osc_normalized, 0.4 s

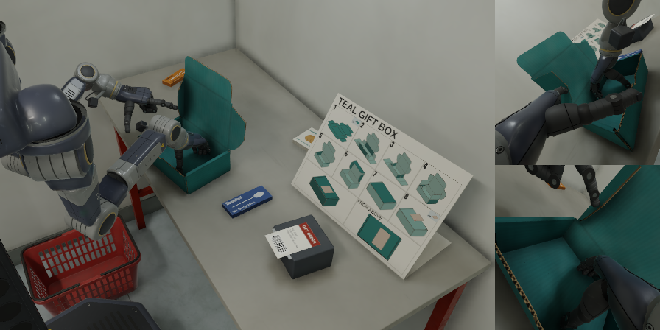R 495 74 816, 2 0 -100, 89 45 2, 90, tips 14 -8 124, 21 98 125, 3 96 125, -13 100 122, -28 100 105. L 466 227 895, 29 -22 -93, -73 57 -36, 61, tips 117 -12 62, 14 -136 103, 5 -40 64, -10 -38 58, -21 -38 55. Base. Camera -60 -914 1774, 47 59 -66, 78 -62 0

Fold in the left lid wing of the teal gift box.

[0.000, 0.000, 0.000, 0.000, 0.000, 0.000, -0.84, 0.000, 0.000, 0.000, 0.000, 0.000, 0.000, 0.000, 0.000, 0.000, 0.000, 0.000, 0.000, 0.000, 0.000, 0.000, -0.254, 0.082, 0.093, 0.067, 0.091, 0.060, -0.38, 0.000, 0.000, 0.000, 0.099, -0.023, -0.028, 0.000, 0.000, 0.000, 0.000, 0.000, 0.000, 0.000, 0.000, 0.000, 0.000, 0.000, 0.000]
